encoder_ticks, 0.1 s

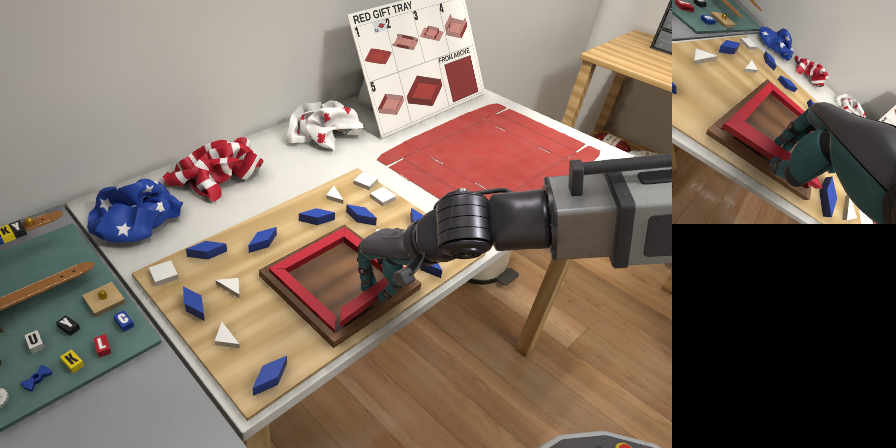R joints -52 74 46 -31 -47 56, 470 444 862, 2 2 -100, 98 22 2, 15, tips 15 32 122, 24 61 123, 6 62 122, -8 29 64, -17 31 56. Torso joints 701. Base. Camera -9 816 1492, 66 -40 -64, -49 -87 4
1457,2895,46,1690,1513,2681,15,15,32,122,24,61,123,6,62,122,-8,29,64,-17,31,56,701,0,0,2048

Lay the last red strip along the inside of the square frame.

1457,2896,46,1690,1512,2681,0,17,44,118,22,56,121,6,57,120,-8,28,63,-16,31,57,701,0,0,2048
